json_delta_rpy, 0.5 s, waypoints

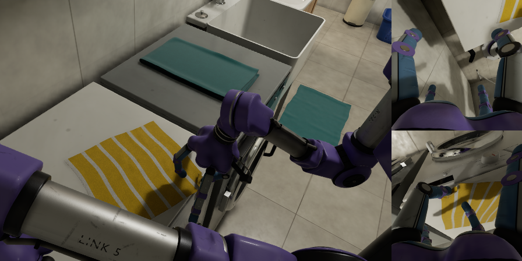R 459 -274 28, 27 -5 -96, 95 -13 27, 43, tips 0 -31 178, 140 0 163, 0 31 178, -146 0 158. L 760 64 211, 0 4 -100, -30 -95 -4, 195, tips 0 110 179, 110 0 179, 0 -110 179, -110 0 179. Camera 582 238 725, -14 -70 -70, -99 8 12

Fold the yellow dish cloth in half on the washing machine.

{"right": {"position": {"x": -8.3, "y": 1.0, "z": -4.4}, "rotation": {"roll": 0.8, "pitch": 3.1, "yaw": 0.0}, "grip": 0.12, "thumb": {"thumb_x": 0.0, "thumb_y": 9.5, "thumb_z": -1.5}, "index": {"index_x": 4.1, "index_y": 0.0, "index_z": -4.1}, "middle": {"middle_x": 0.0, "middle_y": -12.9, "middle_z": -2.2}, "ring": {"ring_x": 2.6, "ring_y": 0.0, "ring_z": 2.1}}, "left": {"position": {"x": -0.1, "y": -0.4, "z": 0.4}, "rotation": {"roll": 0.0, "pitch": 0.0, "yaw": -0.5}}}
